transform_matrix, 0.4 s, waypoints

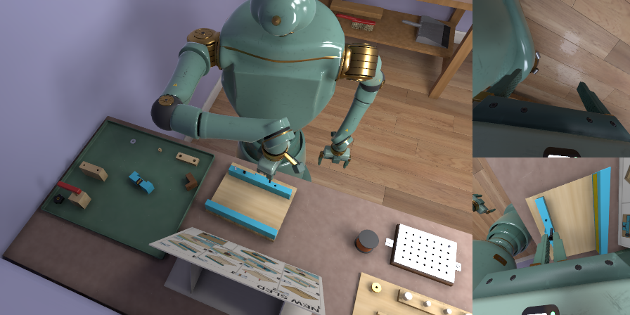R 425 23 954, 0 -1 -100, 93 -35 0, 9. L 21 302 416, 0 0 -100, 0 100 0, 110. Base. Camera 946 33 1871, -52 -12 -85, -17 99 -3
right matrix: 0.355 0.935 0.000 0.425 0.935 -0.355 -0.010 0.023 -0.010 0.003 -1.000 0.954; gripper: 0.009
left matrix: -1.000 -0.001 -0.002 0.021 -0.001 1.000 0.000 0.302 0.002 0.000 -1.000 0.416; gripper: 0.110
base: 0.000 0.000 0.000

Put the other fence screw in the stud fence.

right matrix: 0.291 0.957 0.003 0.424 0.957 -0.291 -0.001 0.040 0.000 0.003 -1.000 0.943; gripper: 0.000
left matrix: -1.000 -0.001 -0.001 0.021 -0.001 1.000 0.000 0.302 0.001 0.000 -1.000 0.416
